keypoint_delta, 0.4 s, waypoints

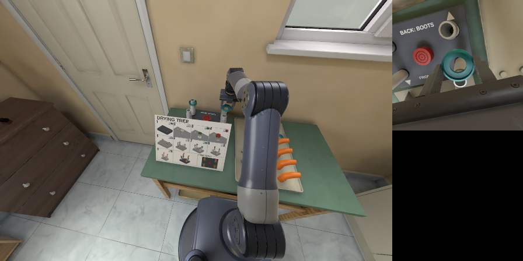R 195 543 639, 2 99 14, 99 0 -16, 55. Base. Head 10 51. Camera 769, 0 77 63, 100 0 0

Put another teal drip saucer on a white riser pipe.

R354465502509501499490501503 B500500500
